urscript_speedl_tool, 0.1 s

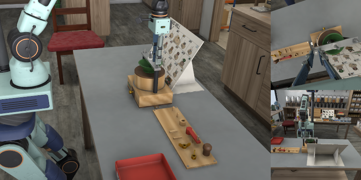R 102 492 1153, 0 100 0, -27 0 96, 21. Base. Camera 1521, 1 49 87, 100 -2 0

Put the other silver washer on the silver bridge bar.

speedl(in_tool([-0.008, -0.003, 0.021, 0.01, 0.20, 0.00]), a=5)
rq_move(226)
set_base([0.000, 0.000, 0.00])
